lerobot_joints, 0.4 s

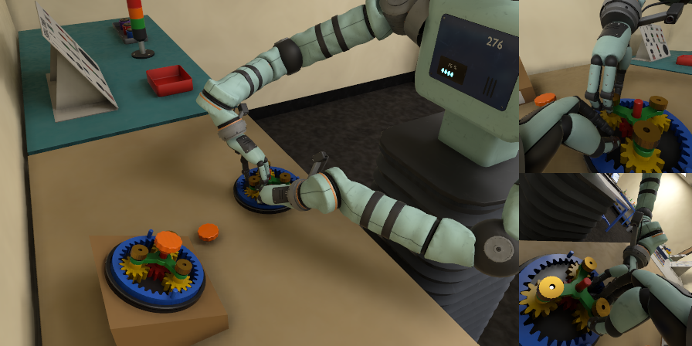R joints 47 45 -42 81 127 -100 -47, 454 -180 52, 0 0 -100, -35 94 0, 28, tips 13 19 105, 18 60 105, 4 59 105. L joints 41 12 -56 83 50 -43 68, 428 -148 17, -24 -65 -73, -93 36 -1, 0, tips 14 -29 105, 13 -47 105, 5 -36 62. Torso joints 332. Base. Camera 765 490 620, -35 -72 -60, -90 44 0
{"right_j1.pos": 46.7, "right_j2.pos": 44.6, "right_j3.pos": -42.4, "right_j4.pos": 81.1, "right_j5.pos": 127.4, "right_j6.pos": -99.6, "right_j7.pos": -47.3, "right_grip.pos": 35, "right_thumb_x.pos": 13.0, "right_thumb_y.pos": 19.0, "right_thumb_z.pos": 104.8, "right_index_x.pos": 17.9, "right_index_y.pos": 60.2, "right_index_z.pos": 105.4, "right_middle_x.pos": 3.7, "right_middle_y.pos": 59.2, "right_middle_z.pos": 105.4, "left_j1.pos": 40.9, "left_j2.pos": 12.2, "left_j3.pos": -55.9, "left_j4.pos": 82.7, "left_j5.pos": 50.0, "left_j6.pos": -43.5, "left_j7.pos": 67.7, "left_grip.pos": 0, "left_thumb_x.pos": 14.2, "left_thumb_y.pos": -29.3, "left_thumb_z.pos": 104.6, "left_index_x.pos": 13.4, "left_index_y.pos": -47.1, "left_index_z.pos": 105.5, "left_middle_x.pos": 5.2, "left_middle_y.pos": -36.1, "left_middle_z.pos": 62.3, "t1.pos": 331.7, "forward.pos": 0.0, "left.pos": 0.0, "turn_left.pos": 0.0}

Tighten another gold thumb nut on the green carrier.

{"right_j1.pos": 57.5, "right_j2.pos": 37.5, "right_j3.pos": -51.0, "right_j4.pos": 66.5, "right_j5.pos": 143.7, "right_j6.pos": -126.6, "right_j7.pos": -65.3, "right_grip.pos": 8, "right_thumb_x.pos": 12.9, "right_thumb_y.pos": 26.7, "right_thumb_z.pos": 103.3, "right_index_x.pos": 18.0, "right_index_y.pos": 52.6, "right_index_z.pos": 104.6, "right_middle_x.pos": 3.7, "right_middle_y.pos": 53.8, "right_middle_z.pos": 104.5, "left_j1.pos": 40.6, "left_j2.pos": 11.7, "left_j3.pos": -56.4, "left_j4.pos": 81.5, "left_j5.pos": 49.3, "left_j6.pos": -43.0, "left_j7.pos": 67.3, "left_grip.pos": 7, "left_thumb_x.pos": 5.2, "left_thumb_y.pos": -25.3, "left_thumb_z.pos": 104.6, "left_index_x.pos": 12.1, "left_index_y.pos": -50.2, "left_index_z.pos": 105.7, "left_middle_x.pos": 5.2, "left_middle_y.pos": -37.1, "left_middle_z.pos": 62.3, "t1.pos": 331.1, "forward.pos": -0.1, "left.pos": 0.0, "turn_left.pos": 0.0}
